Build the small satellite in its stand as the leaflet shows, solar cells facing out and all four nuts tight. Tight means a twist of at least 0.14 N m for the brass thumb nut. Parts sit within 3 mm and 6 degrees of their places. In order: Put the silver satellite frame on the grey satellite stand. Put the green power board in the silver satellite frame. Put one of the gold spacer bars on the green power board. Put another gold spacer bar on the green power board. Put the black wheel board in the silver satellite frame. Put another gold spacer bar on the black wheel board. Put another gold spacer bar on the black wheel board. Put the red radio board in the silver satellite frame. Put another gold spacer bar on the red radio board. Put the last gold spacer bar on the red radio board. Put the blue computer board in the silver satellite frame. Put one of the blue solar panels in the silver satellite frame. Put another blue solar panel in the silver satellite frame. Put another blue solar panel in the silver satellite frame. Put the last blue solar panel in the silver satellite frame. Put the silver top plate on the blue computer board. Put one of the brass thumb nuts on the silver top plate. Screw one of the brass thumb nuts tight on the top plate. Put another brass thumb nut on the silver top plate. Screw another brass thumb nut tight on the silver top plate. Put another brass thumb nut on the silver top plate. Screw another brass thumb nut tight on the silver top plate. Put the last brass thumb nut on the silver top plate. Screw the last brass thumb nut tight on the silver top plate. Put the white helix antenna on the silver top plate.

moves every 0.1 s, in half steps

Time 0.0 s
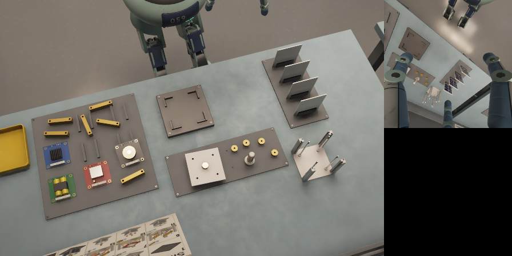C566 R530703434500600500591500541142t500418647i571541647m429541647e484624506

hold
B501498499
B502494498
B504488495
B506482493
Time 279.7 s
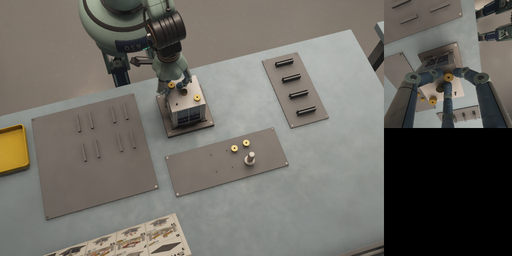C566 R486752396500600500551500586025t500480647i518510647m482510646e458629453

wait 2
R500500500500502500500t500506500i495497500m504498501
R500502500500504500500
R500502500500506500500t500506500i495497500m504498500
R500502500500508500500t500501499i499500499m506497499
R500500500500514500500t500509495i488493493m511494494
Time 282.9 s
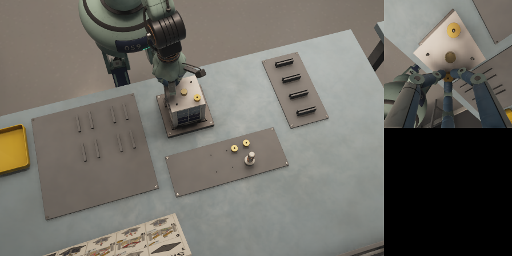C566 R485752397500600500417500445013t500487646i513506646m487508646e458629453

R500498500500550500500t500522487i470489480m526482480
R498498500500550500500m525481479
R498498500500550500500i469490479
R498498500500538500500i469492480m524479479
R500498500500524500500
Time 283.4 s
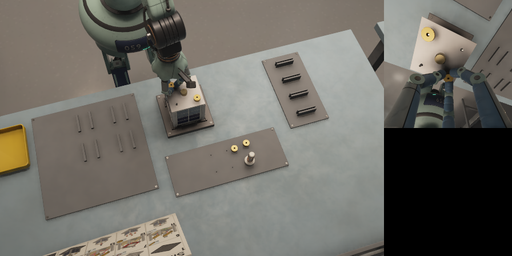C566 R485752397500600500401500485012t500487646i514504646m488509646e458629453

R500498500500518500500
R500500500500498500500i468494479m523478479
hold
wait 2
Ri468494480m523477479
Rt501518490i472495484m521480483
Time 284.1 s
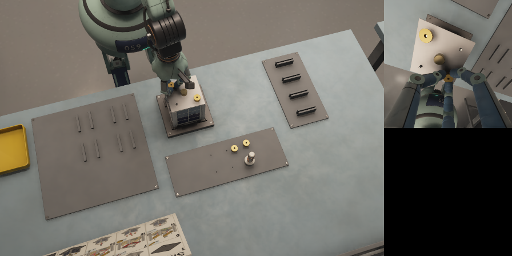C566 R486752397500600500401500488012t500487646i513505646m488509646e458629453

R500498500500498500500t500508496i488497494m509491494
R500498500500494500500t500499500i501500500m500501500
R498498500500488500500t500497500i502501500m498501500
R498498500500482500500t500496500i503502500m496502500
R498498500500486500500
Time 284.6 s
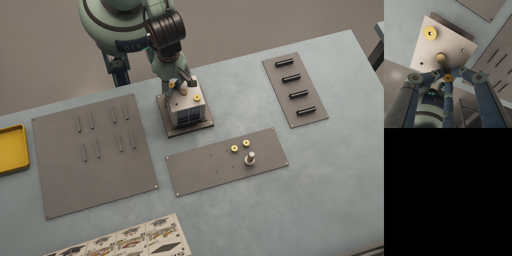C566 R485752397500600500403500477019t500483646i517506646m485511646e458629453

Rm498501500
Rt500498500i501502500m499500500
Rt500498500i501502500m499499500
R500498500t500498500i500502500
R503486496500498500500i500502500
R506470493500492500500m499500500
R520462482500478500500t500499500
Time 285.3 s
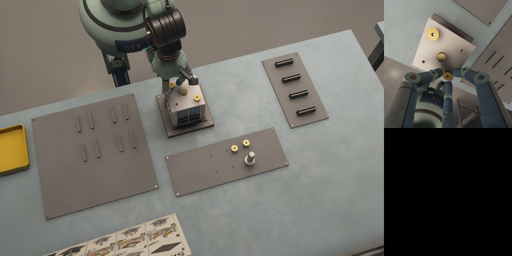C566 R486749396500600500404500473024t500480646i518510646m483510646e457629455

R540464465500460500500
R562480448500438500500
R577498434500422500500
R589516427500412500500
R589530425500412500500
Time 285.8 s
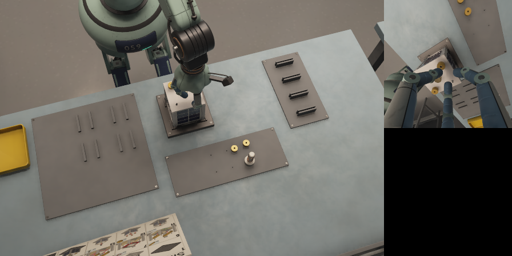C566 R503745381500600501437500423025t500479646i518510646m482511646e466635443

R585544428498416500500
R581558433498418498500
R576568440498424498500
R568574449498430498500
R555572460498444498500
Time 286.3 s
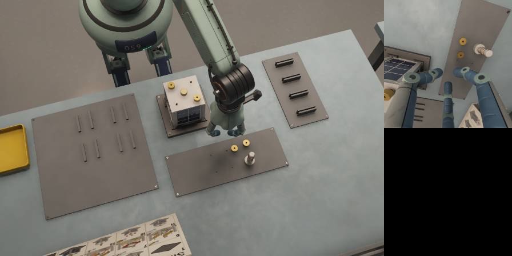C566 R524761363499600501506501400025t500479646i518510646m482511646e482654424

R543566472498460500500
R526554483498474500500
R512542490498486498500
R503526495
hold
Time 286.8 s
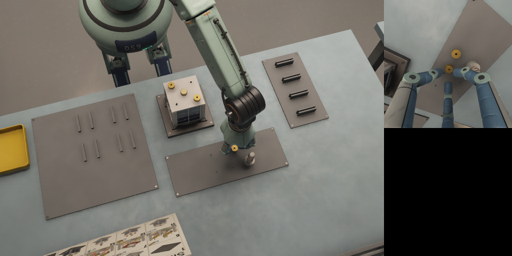C566 R531774358500600500528500404025t500479646i518510646m482511646e488664418

hold
hold
R504516501t500497500i503502500m497501500
R508532500500498500500
R508534500
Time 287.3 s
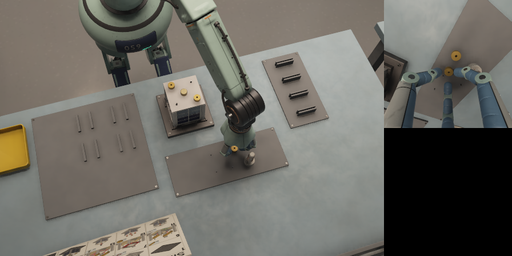C566 R532777359500600500529500404029t500477646i519511646m480511646e489666417

R502524500m499501500
R498514500
hold
hold
hold
Rt500504500i496498500m504498500
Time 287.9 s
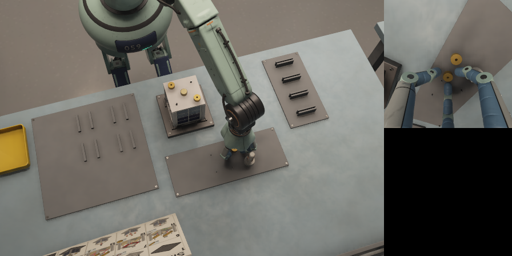C566 R532781358500600500529500404031t500477646i521512646m479512646e490668416

R502500500
Rm504498500
Rt500504500i496498500m504497500
Ri496498500m504497500
Rt500504500i496498500m504497500
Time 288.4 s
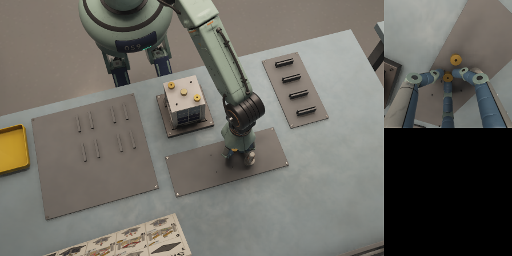C566 R532781358500600500529500404018t500483646i515509646m485508647e490668416

Rt500504500i496497500m504498500
Rt500499500i500499500m501500500
Rt500503498i494497497m506496496
R500500498t500508496i489494493m512493493
Rt500512494i485492491m515491491
Rt500511495m514492492
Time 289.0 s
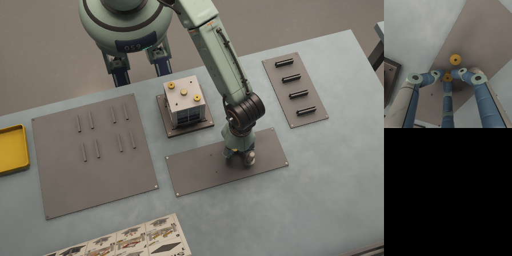C566 R532781358500600500529500404014t500484646i513507646m487507646e490668416

Ri487493493
R502500500
hold
hold
hold
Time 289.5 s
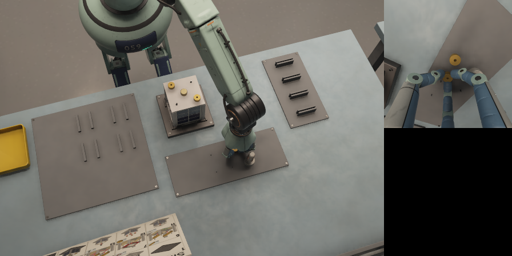C566 R532781358500600500529500404014t500484646i513507645m487507646e490669416

R500480500
R500458502
R495438503500494500500
R491430504500484500500
R482430507500462500500
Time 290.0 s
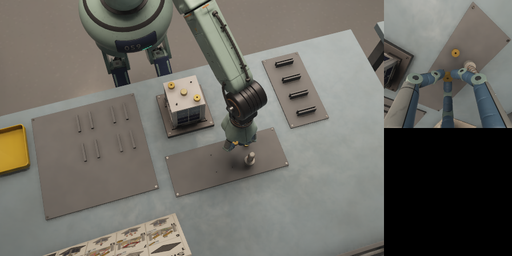C566 R531767359501600500538499408014t500485646i513507645m487507646e487662420

R473438513500440502500
R463450519500424502500
R458460524502414500500
R454464525502410500500
R454466523500410502500i487495493
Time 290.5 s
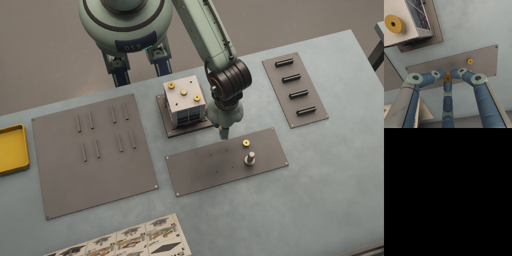C566 R520754365501600499592499460014t500485646i513507645m487507646e479649427

R456468524500408502500
R458470524502410502500
R456470524502410502500
R454472525502408500500
R454478527502406500500
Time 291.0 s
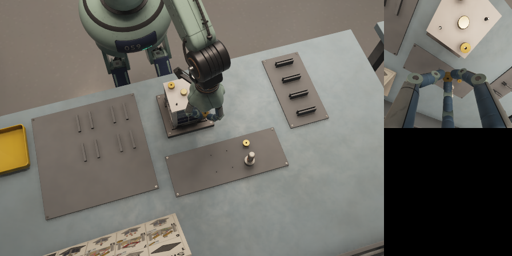C566 R508746372500600500589500545014t500485645i512507645m487507646e470640436

R454486525500406502500
R454494523500408502500
R454498525502408500500
R456500524502410500500
R459500520500414500500
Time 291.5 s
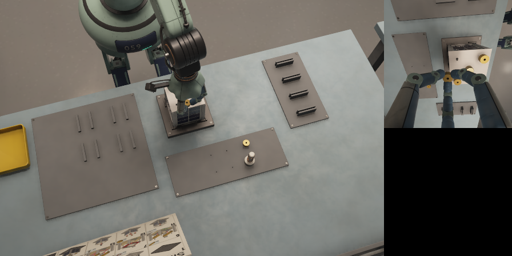C566 R496745379500600500523500597014t500485645i512507645m487507646e464634443

R464504517500426500500
R470508516500438502500
R477512512500458502500
R484516507500472500500
R493512503500486500500
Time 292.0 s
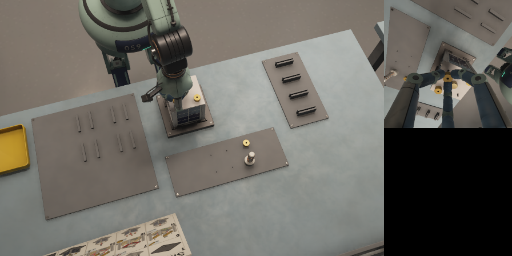C566 R489748382500600500479500598014t500485645i512507645m487507646e461633445

hold
hold
hold
R500502500
R502506502m515491491
R502510502
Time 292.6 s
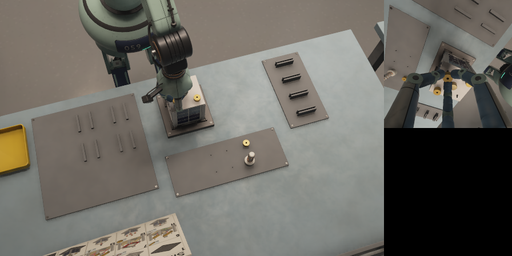C566 R489749382500600500479500598014t500485645i512507645m487507646e461633445

R502510500
R500508500
R500508500
R500508500
R502508500
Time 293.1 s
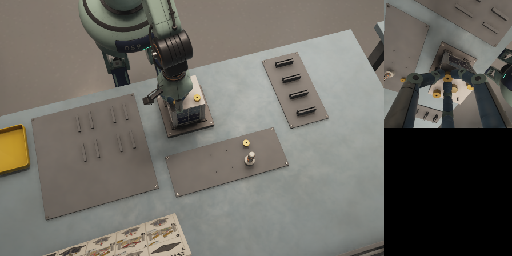C566 R489751382500600500479500598014t500485645i512507645m487507646e462634444

hold
hold
hold
R500502500500514500500
R500502500500536500500
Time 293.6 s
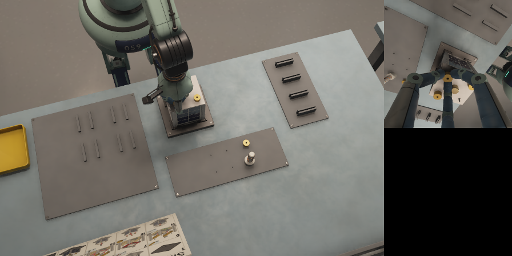C566 R489752382500600500487500599014t500485646i513507645m487507646e462634443

R500500502500568500500
R500500502500594500500i487496494
R500502502500606500500
R500502500500608500500
R502502500500608500500
